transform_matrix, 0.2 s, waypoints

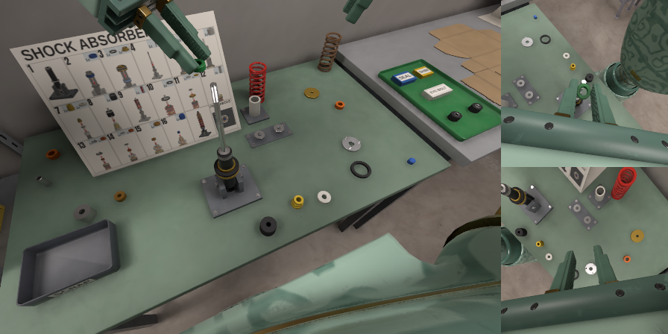R 527 -393 359, 15 30 -94, 88 -48 -1, 28. L 457 -69 377, -52 -47 -72, -66 75 -1, 21. Camera 163 -27 544, 50 -21 -84, -39 -92 0
right matrix: 0.456 0.877 0.153 0.527 0.823 -0.481 0.302 -0.393 0.338 -0.012 -0.941 0.359; gripper: 0.028
left matrix: -0.542 -0.661 -0.519 0.457 -0.470 0.750 -0.465 -0.069 0.697 -0.008 -0.717 0.377; gripper: 0.021

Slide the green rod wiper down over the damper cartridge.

right matrix: 0.456 0.877 0.153 0.526 0.823 -0.481 0.302 -0.393 0.338 -0.011 -0.941 0.359
left matrix: -0.543 -0.663 -0.516 0.445 -0.477 0.749 -0.461 -0.080 0.692 -0.004 -0.722 0.372; gripper: 0.019
